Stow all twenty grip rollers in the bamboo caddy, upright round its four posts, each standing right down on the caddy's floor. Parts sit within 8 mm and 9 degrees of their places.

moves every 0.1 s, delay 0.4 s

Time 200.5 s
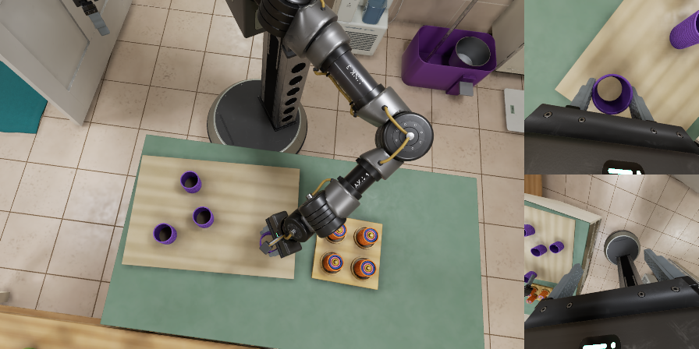C574 R411672397500600500459500591110e413593461 L514756273464592485462500593056e582670321

L541496489500481500500e514503517
L542499489500480500500e512502515
L541500489500480500500e512502516
L541501490500481500500e510503514
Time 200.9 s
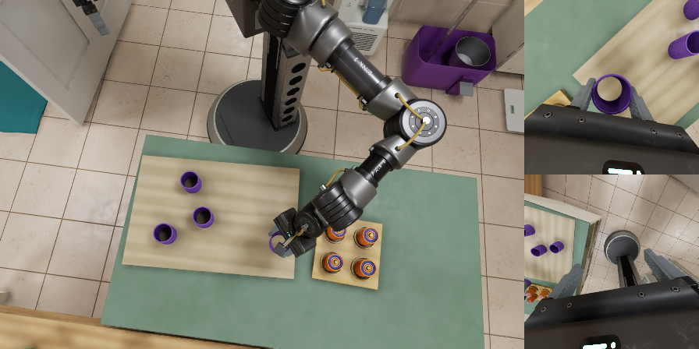C574 R411672397500600500459500591110e413593461 L522744271467592479446500584056e588668327

L542500489500481499500e509502513
L542500489500481499500
L543501490500481500500
L542500490500481500500
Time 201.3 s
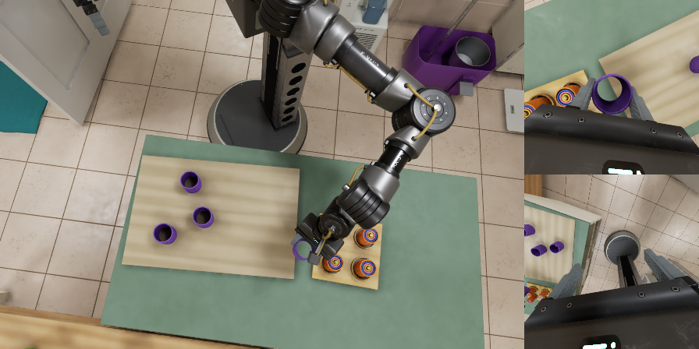C574 R412672397500600500459500591110e413593461 L539743266474592471425500566056e594669334

L543500490500480499500
L542500490499480499500e503501505
L541501490499481500500e502504504
L538500491500481500500e500503501
